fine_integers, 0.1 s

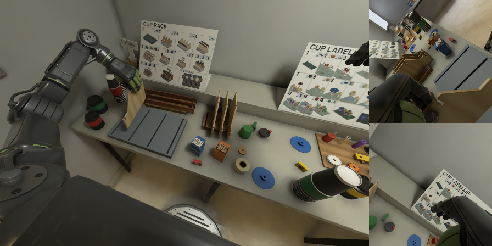R 475 -240 433, 0 0 -100, 100 0 0, 96, tips 15 -12 123, 21 106 124, 4 106 125, -13 107 122, -28 104 102. L 489 417 197, 17 -7 -98, 7 100 -6, 0, tips 16 -42 122, 20 -57 125, 4 -56 124, -12 -55 121, -28 -53 109. Base. Head 20 52. Camera 94 27 604, 58 21 -79, 34 -94 0
47527,-24005,43280,-22206,-22207,37,9600,1495,-1195,12309,2111,10564,12424,395,10617,12530,-1254,10667,12163,-2815,10435,10223,48914,41709,19711,1001,29612,-1003,0,1624,-4231,12176,1987,-5713,12519,352,-5591,12397,-1245,-5461,12124,-2761,-5338,10863,0,0,0,3507,9076

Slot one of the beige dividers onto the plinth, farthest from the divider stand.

47534,-24003,43300,-22209,-22212,15,9600,1493,-1193,12310,2112,10562,12425,393,10616,12531,-1256,10666,12164,-2816,10434,10224,47467,45842,19568,1001,29644,-951,0,1662,-7072,10578,1967,-3316,11320,426,-4834,12021,-1197,-5188,11987,-2757,-5330,10861,-1,3,-2,3487,9070
